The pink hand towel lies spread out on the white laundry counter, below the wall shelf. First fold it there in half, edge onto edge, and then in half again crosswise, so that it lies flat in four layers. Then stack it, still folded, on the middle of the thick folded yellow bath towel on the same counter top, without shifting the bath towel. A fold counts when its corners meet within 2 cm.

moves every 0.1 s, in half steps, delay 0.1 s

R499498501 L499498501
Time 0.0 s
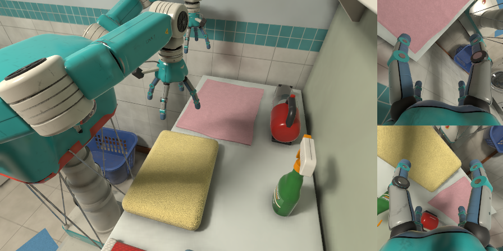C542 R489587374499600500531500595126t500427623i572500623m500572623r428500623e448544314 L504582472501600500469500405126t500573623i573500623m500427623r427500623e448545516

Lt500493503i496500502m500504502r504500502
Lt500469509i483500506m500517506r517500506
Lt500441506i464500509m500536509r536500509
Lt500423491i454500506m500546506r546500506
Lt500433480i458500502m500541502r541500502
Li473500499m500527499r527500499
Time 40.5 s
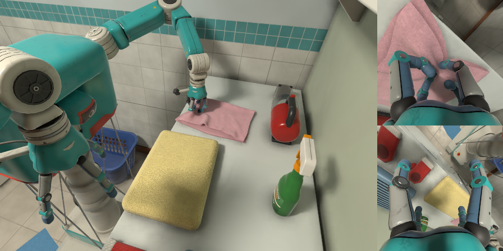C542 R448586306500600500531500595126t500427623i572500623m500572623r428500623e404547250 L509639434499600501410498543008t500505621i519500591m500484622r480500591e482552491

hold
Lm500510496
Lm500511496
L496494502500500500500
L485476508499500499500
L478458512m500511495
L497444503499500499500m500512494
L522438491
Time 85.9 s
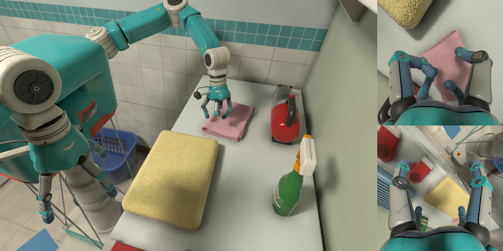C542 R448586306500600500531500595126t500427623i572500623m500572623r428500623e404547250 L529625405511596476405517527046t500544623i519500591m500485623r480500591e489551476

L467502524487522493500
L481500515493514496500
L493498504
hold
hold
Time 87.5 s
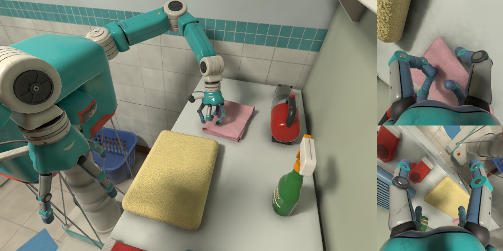C542 R448586306500600500531500595126t500427623i572500623m500572623r428500623e404547250 L526635408508594468410521538046t500544623i519500591m500485623r480500591e488558484

L499500501
L499500501
hold
L497500500
L497502500
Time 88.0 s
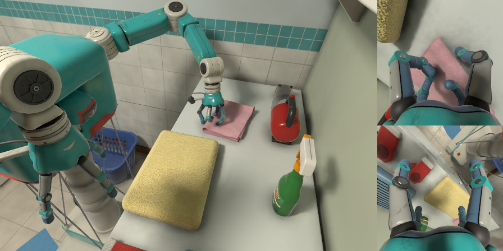C542 R448586306500600500531500595126t500427623i572500623m500572623r428500623e404547250 L526636408509594468410521538046t500544623i519500591m500485623r480500591e488558484

hold
L500500500
hold
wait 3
L499500501
hold
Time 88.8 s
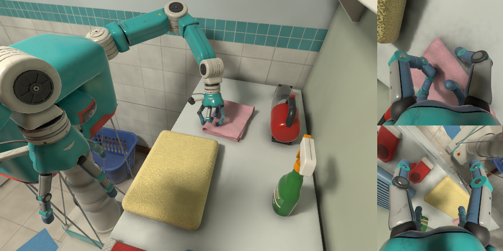C542 R448586306500600500531500595126t500427623i572500623m500572623r428500623e404547250 L526637408509594468410521538046t500544623i519500591m500485623r480500591e488559483

L497502500
L497502500
L499502501
Lt500501500
Lt500502501
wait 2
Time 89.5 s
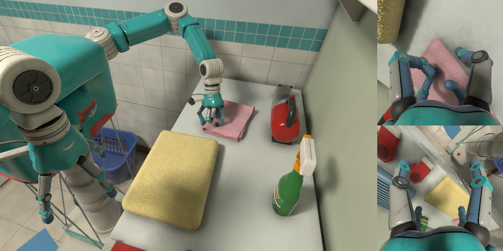C542 R448586306500600500531500595126t500427623i572500623m500572623r428500623e404547250 L526638408509594468410521538046t500544623i519500591m500485623r480500591e488559483

Lt500501500m500510496
Lt500484500m500512495
Lm500512494
Lm500511494
Lt500492500m500510495
Lt500495500m500509495
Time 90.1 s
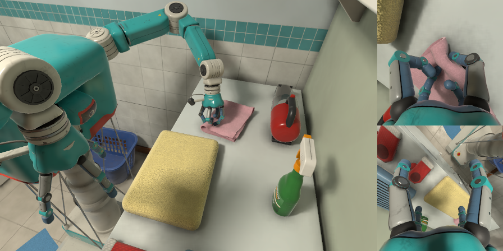C542 R448586306500600500531500595126t500427623i572500623m500572623r428500623e404547250 L526638408509594468410521538021t500530624i519500591m500496618r480500591e488559483

hold
Lt500494499m500505497
Lt500492498
Lt500491498
hold
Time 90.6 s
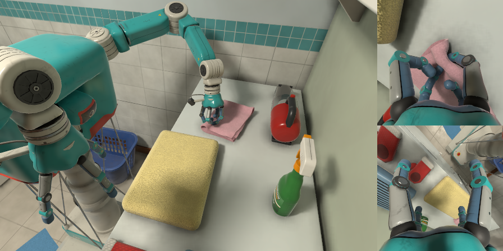C542 R448586306500600500531500595126t500427623i572500623m500572623r428500623e404547250 L526638408509594468410521538013t500526624i519500591m500500616r480500591e488559483

hold
Lt500511499
Lt500494497
Lt500484498
Lt500483497
Lt500482495
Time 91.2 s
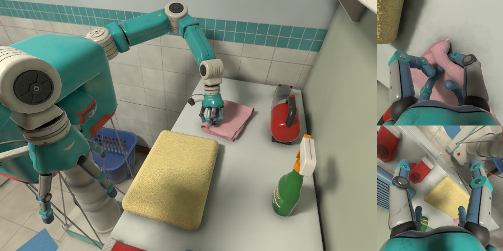C542 R448586306500600500531500595126t500427623i572500623m500572623r428500623e404547250 L526638408509594468410521538010t500524624i519500591m500501616r480500591e488559483

Lt500480493
Lt500480492
Lt500480491
Lt500479490
Lt500479490
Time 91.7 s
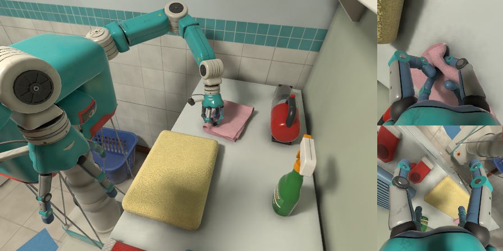C542 R448586306500600500531500595126t500427623i572500623m500572623r428500623e404547250 L526638408509594468410521538008t500516625i519500591m500495619r480500591e488559483

hold
Lt500480490
L499498499500498500500t500481491m500511494
L507496493504488504500t500482491m500511494
L512494487510478507500t500483492m500511494
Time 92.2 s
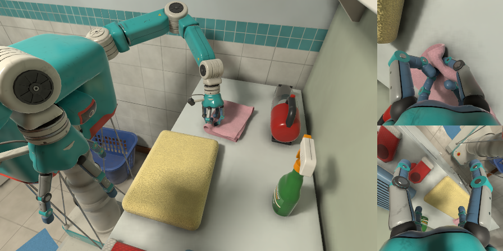C542 R448586306500600500531500595126t500427623i572500623m500572623r428500623e404547250 L526638408509594468409521537007t500513626i519500591m500492620r480500591e488559483

L515494484514472508500t500484492m500511494
L515492484514472508500
L514492483513472507500t500486493m500511494
L514492483511470505500
L512494484510470507500
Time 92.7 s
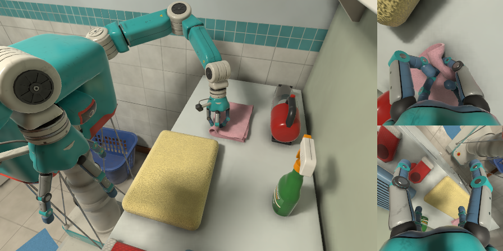C542 R448586306500600500531500595126t500427623i572500623m500572623r428500623e404547250 L531637404508598482402511514007t500513626i519500591m500492620r480500591e492558473

L512492484509470508500
L512492484509470508500
L509492484509470508500t500487494
L504494490504482504500
hold
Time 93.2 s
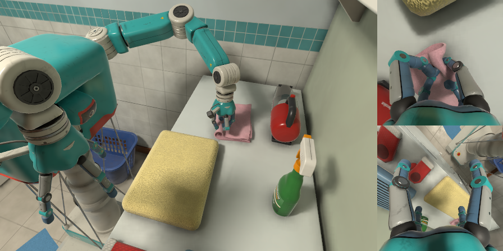C542 R448586306500600500531500595126t500427623i572500623m500572623r428500623e404547250 L534636399504600492401503487007t500513627i519500591m500492620r480500591e495557462

hold
Lt500488494
hold
L499494499
L493472493501502499500
L485450483501504499500e494470492
L477438472503506500500e492462482
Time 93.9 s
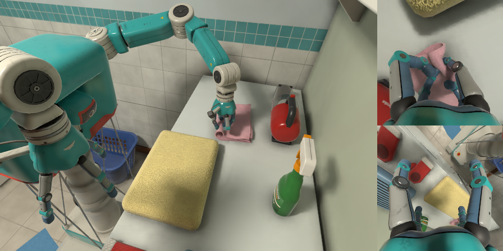C542 R448586306500600500531500595126t500427623i572500623m500572623r428500623e404547250 L533634399505600492401504487007t500512627i519500591m500492620r480500591e494556461

L468440464504506501500
L460450455504504501500
L456462448503504503500
L450476445
L449486444501502501500
